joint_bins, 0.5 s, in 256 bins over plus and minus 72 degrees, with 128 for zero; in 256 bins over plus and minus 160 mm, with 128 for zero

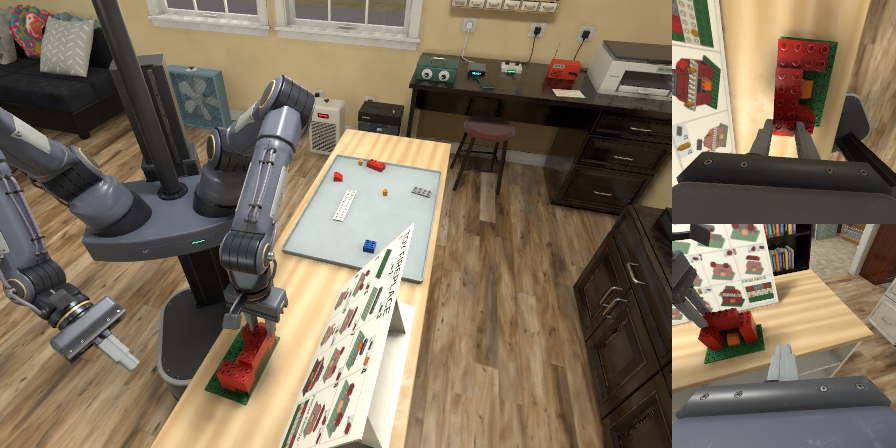R joints -19 41 -20 109 -66 -32 32, 578 -46 127, 61 59 -53, 69 -72 0, 0. L joints 11 45 23 83 -41 64 -8, 544 193 87, 0 0 -100, -59 -81 0, 31. Torso joints 530. Base. Camera 1012 210 765, -72 22 -66, 29 96 0

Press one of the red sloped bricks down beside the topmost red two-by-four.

128 128 128 128 128 128 128 3 128 129 127 129 127 126 129 1 128 128 128 128
